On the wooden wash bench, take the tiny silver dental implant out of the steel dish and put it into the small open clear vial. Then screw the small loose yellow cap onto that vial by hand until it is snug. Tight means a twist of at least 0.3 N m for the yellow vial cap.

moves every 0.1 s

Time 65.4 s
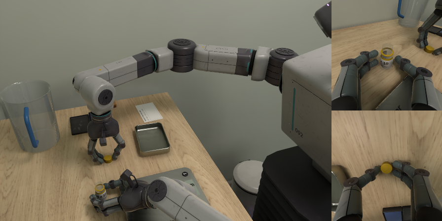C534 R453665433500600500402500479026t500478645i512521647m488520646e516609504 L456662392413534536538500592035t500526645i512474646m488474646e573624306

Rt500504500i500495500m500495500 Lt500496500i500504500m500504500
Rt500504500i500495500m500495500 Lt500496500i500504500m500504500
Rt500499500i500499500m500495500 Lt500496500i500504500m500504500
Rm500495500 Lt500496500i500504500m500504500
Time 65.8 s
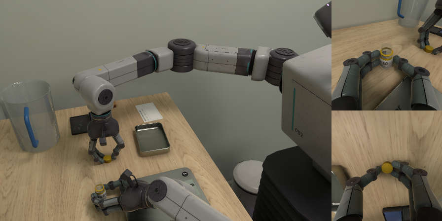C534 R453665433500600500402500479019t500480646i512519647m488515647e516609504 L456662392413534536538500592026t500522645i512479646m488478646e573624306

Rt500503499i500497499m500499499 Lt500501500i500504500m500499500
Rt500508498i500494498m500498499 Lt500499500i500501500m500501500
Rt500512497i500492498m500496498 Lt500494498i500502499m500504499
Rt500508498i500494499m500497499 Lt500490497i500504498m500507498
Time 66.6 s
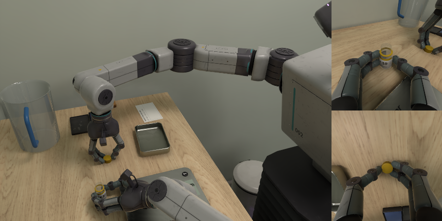C534 R453665433500600500402500479016t500482645i512518647m488514646e516609504 L456662392413534536538500592023t500520645i512480646m488479646e573624306

hold
Rt500509497
hold
hold
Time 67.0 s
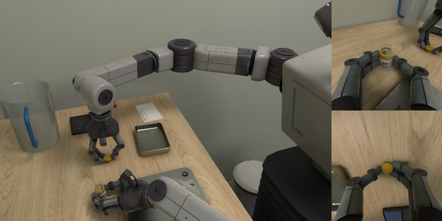C534 R453665433500600500402500479016t500482645i512518647m488513646e516609504 L456662392413534536538500592023t500520645i512480646m488479647e573624306

R503488499
R504478496e499489494
R506469484500499500500 L502498500
R508467472500497500500
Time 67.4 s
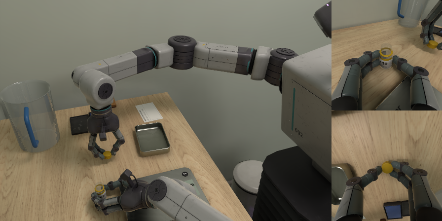C534 R454658430500600500402500478016t500482645i512518647m488513646e515605502 L456662392413534536538500592023t500520645i512480646m488479647e573624305

R509467461500497500500
R507470456500497500500
R502480451500497500500
R498491450500497501500
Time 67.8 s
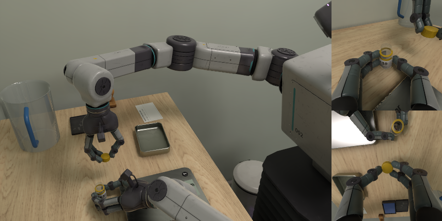C534 R456646412501600500403500474016t500482645i512518647m488513646e513600487 L457662392413534536538500592023t500520645i512480646m488479647e573624306

R497497454500497501500
R498500464
R500503476
R502505484
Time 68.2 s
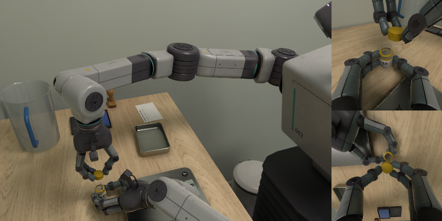C534 R455647396500600500404500471016t500482645i512518647m488513646e514599469 L457662392413534536538500592023t500520645i512480646m488479647e573624305

R502503492
hold
hold
hold
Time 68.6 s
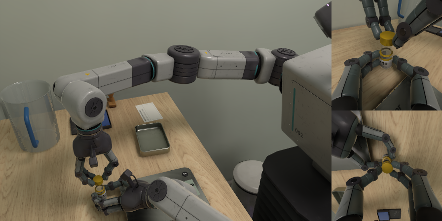C534 R455648394500600500404500471016t500482645i512518647m488513646e514600467 L457662392413534536538500592023t500520645i512480646m488479647e573624305

R502498500
hold
hold
hold
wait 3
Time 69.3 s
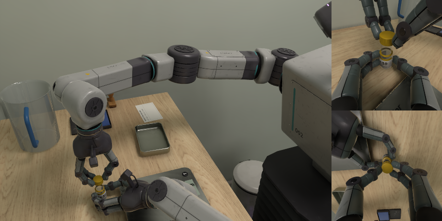C534 R455648394500600500404500471016t500482645i512518647m488513646e514600467 L457662392413534536538500592023t500520645i512480646m488479647e573624305

R502498502
hold
hold
hold
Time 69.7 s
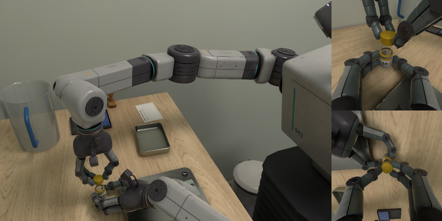C534 R455648394500600500404500471016t500482645i512518647m488513646e514600468 L457662392413534536538500592023t500520645i512480646m488479647e573624305

R501500501 L501499501498500499500
R502501501 L500499501496500498500
R502502501
R501502501 L501499501499500499500
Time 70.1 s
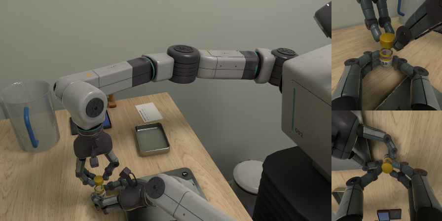C534 R455649394500600500404500471016t500482645i512518647m488513646e514600468 L456662392414537534538503592023t500520645i512480646m488479647e572622306

R501501500
hold
hold
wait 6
R501500500
